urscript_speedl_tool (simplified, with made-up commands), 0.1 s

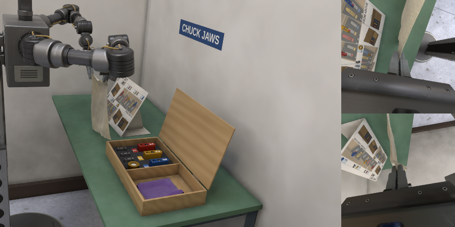R -273 502 1705, -33 77 54, -86 -1 -51, 2. L -395 571 1961, 25 92 -30, -86 6 -51, 2. Base. Camera 880, 4 35 93, 99 -12 0

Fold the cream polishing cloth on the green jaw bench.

right: speedl(in_tool([0.009, 0.008, 0.007, -0.04, -0.01, -0.06]), a=5)
right: rq_move(255)
left: speedl(in_tool([0.006, 0.003, -0.052, -0.11, -0.21, 0.15]), a=5)
left: rq_move(254)
set_base([0.000, 0.000, 0.00])
